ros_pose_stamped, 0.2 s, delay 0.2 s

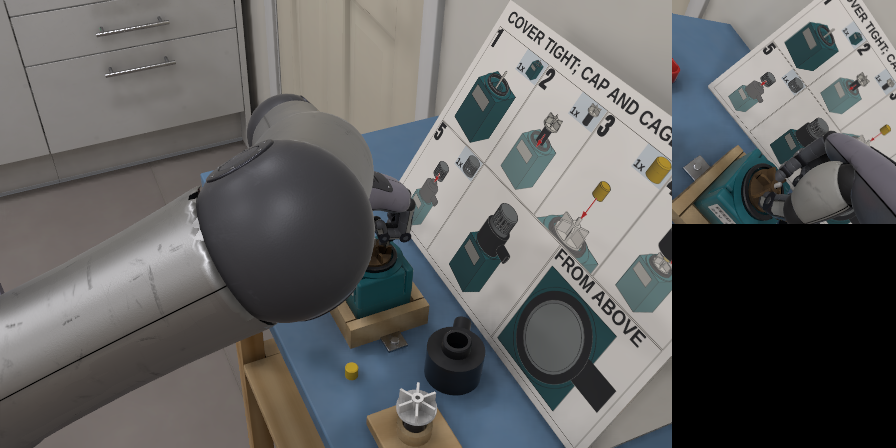R 487 34 99, 0 0 -100, 100 3 0, 5, tips 13 26 104, 13 50 105, 5 36 61, -8 34 55. Base. Camera 218 -509 649, 29 70 -65, 92 -38 0
pose: {position: {x: 0.4866, y: 0.0337, z: 0.0995}, orientation: {x: 0.698, y: 0.716, z: 0.001, w: 0.000}}
gripper: {position: 0.0048}
thumb: {thumb_x: 0.0126, thumb_y: 0.0260, thumb_z: 0.1044}
index: {index_x: 0.0131, index_y: 0.0503, index_z: 0.1051}
middle: {middle_x: 0.0054, middle_y: 0.0365, middle_z: 0.0614}
ring: {ring_x: -0.0082, ring_y: 0.0339, ring_z: 0.0545}
base: {forward: 0.0000, left: 0.0000, turn_left: 0.000}

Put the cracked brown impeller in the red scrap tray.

pose: {position: {x: 0.4869, y: 0.0349, z: 0.1123}, orientation: {x: 0.698, y: 0.716, z: 0.001, w: 0.000}}
gripper: {position: 0.0000}
thumb: {thumb_x: 0.0135, thumb_y: 0.0322, thumb_z: 0.1027}
index: {index_x: 0.0141, index_y: 0.0452, index_z: 0.1041}
middle: {middle_x: 0.0055, middle_y: 0.0365, middle_z: 0.0573}
ring: {ring_x: -0.0082, ring_y: 0.0339, ring_z: 0.0510}
base: {forward: 0.0001, left: -0.0001, turn_left: 0.000}
